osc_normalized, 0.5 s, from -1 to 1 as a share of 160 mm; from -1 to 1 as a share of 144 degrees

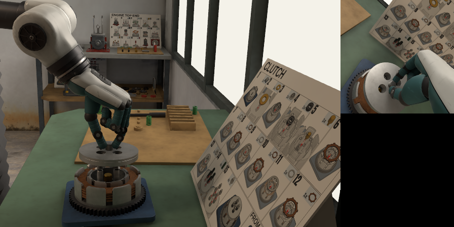R 409 -688 924, 0 0 -100, 99 -13 0, 1, tips 15 36 124, 16 59 125, 7 45 63, -10 43 56, -22 42 51. Base. Camera 315 -1363 1175, 28 92 -28, 96 -28 4

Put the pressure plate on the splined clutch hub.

[0.001, -0.004, -0.025, 0.000, 0.000, 0.000, 1.00, 0.000, 0.000, 0.000, 0.000, 0.000, 0.000, 0.000, 0.000, 0.000, 0.000, 0.000, 0.000, 0.000, 0.000, 0.000, 0.000, 0.000, 0.000]
